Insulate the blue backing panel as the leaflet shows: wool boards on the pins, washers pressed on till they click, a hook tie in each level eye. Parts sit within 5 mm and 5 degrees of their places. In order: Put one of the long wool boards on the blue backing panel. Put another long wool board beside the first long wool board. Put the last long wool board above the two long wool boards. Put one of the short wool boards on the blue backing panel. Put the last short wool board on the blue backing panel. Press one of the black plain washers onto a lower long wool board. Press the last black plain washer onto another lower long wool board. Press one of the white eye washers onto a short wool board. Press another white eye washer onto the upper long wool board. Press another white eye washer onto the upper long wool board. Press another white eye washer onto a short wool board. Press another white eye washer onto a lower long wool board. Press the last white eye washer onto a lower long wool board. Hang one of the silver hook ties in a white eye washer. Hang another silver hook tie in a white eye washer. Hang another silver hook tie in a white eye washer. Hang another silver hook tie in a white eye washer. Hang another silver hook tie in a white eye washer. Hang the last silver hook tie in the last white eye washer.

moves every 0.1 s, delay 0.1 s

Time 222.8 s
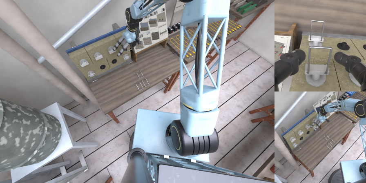C565 R486673431483598512420494440051t500461676i530625657m500536678r470624658e542533347

R526535474507501505500
R525543475508501505500
R524549478509501505500
R522551480509501505500
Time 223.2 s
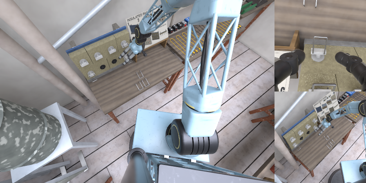C565 R495688421478595522420495441053t500461676i530625657m500537678r470625657e548530345

R522551482509501506500
R521552483509500506500
R520553484509500505500e514535530
R519554485509501505500e514542533
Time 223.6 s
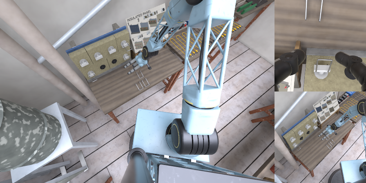C565 R504709414471589534420496441053t500461676i530625657m500537678r470625657e552539353

R517554487509501505500
R515553490508501505500
R509545495506501504500
R504535499504500502500
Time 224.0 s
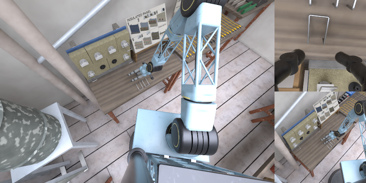C565 R510730410466583544419497442053t500461676i530625657m500537678r470625657e557557367

R501519501
R501507501501500500500
hold
hold
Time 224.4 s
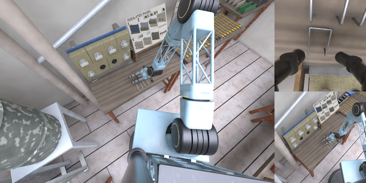C565 R511737410465581546419498441053t500461676i530625657m500537678r470625657e558567372

hold
R495506508
R492512514
R491517515500501501500
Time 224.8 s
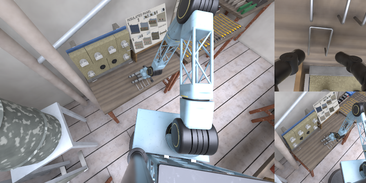C565 R510738412465581546419498441053t500461676i530625657m500537678r470625657e558568373

R494519510e499520509
R498517505e500519508
R500516501e500516506
R500509500e499509503
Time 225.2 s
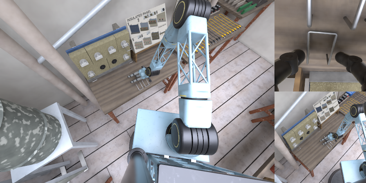C565 R508745415464581546418497442053t500461676i530625657m500537678r470625657e556576376

Re500504501
hold
Rt500501500m500499500
Rt500505500m500495500
hold
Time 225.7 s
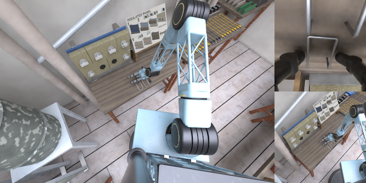C565 R508746415464581546418497442053t500461676i530625657m500537678r470625657e556577377

Rt500505500m500495500
Rt500500501m500499500
Rt500503500i500499501m500495499r500498502
Rt500506498i500495504m500490497r500494505
Rt500509497i500491508m500486496r500493506
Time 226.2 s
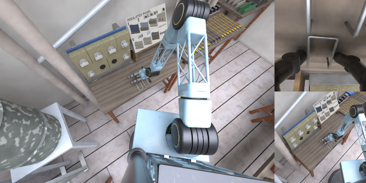C565 R508746415464581547418497442046t500464676i530624657m500533678r470624657e556577377

Rm500487497r500492506
Rt500509498i500492506m500487497r500492506
Ri500492506r500492506
Ri500492506r500492505
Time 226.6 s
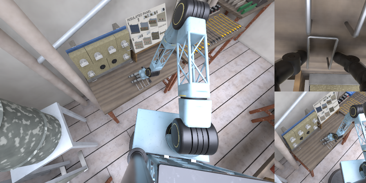C565 R508746415464581547418497442044t500466675i530614666m500533677r470614665e556577377

Ri500492505m500486497r500492505
Ri500495503r500492505
R500492500i500498501r500492505
R499479501i500495503r500492505
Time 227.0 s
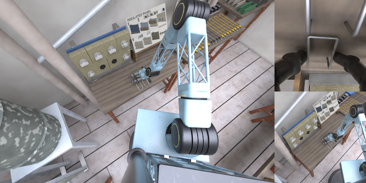C565 R508746415464581546418497442044t500466675i530608670m500532678r470605671e557577377

R495463501499499498500i500494503r500492504
R488451500497499497500
R481446500495499497500i500496502e483445471
R475445500494500496500i500495502r500498501e480447468
